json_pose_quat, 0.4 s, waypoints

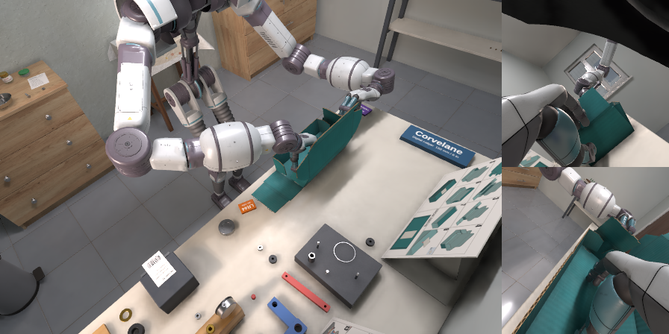R 618 -50 21, 14 1 -99, 3 100 2, 109, tips 17 -6 153, 27 122 154, 6 123 155. L 640 181 68, 6 -76 -64, 13 64 -76, 37, tips 23 -33 151, 29 -87 153, 6 -92 153. Base. Camera 1032 -675 907, -49 41 -77, 73 67 -10
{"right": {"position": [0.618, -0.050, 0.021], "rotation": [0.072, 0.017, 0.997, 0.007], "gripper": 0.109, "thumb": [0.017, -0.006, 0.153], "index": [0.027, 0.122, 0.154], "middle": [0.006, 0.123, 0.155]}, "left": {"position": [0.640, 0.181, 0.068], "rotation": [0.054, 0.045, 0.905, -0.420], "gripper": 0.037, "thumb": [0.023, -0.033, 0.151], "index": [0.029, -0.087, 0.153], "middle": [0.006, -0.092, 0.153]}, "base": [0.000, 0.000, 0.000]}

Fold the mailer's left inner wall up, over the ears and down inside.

{"right": {"position": [0.617, -0.053, 0.002], "rotation": [0.068, 0.017, 0.998, -0.001], "gripper": 0.110, "thumb": [0.022, -0.007, 0.153], "index": [0.030, 0.124, 0.155], "middle": [0.006, 0.124, 0.155]}, "left": {"position": [0.640, 0.141, 0.076], "rotation": [0.057, 0.044, 0.914, -0.398], "gripper": 0.055, "thumb": [0.021, -0.021, 0.153], "index": [0.031, -0.098, 0.155], "middle": [0.005, -0.095, 0.155]}}
